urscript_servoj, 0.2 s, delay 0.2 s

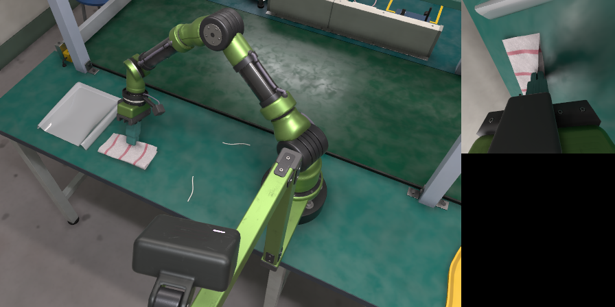R joints 19 47 19 88 -2 58 -32, 478 42 771, -1 42 -91, 3 -91 -42, 2. Camera -121 571 1716, 28 -52 -81, -89 -45 -1
servoj([0.3322, 0.8219, 0.3337, 1.5432, -0.0274, 1.0200, -0.5598])
rq_move(251)

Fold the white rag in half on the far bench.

rq_move(218)
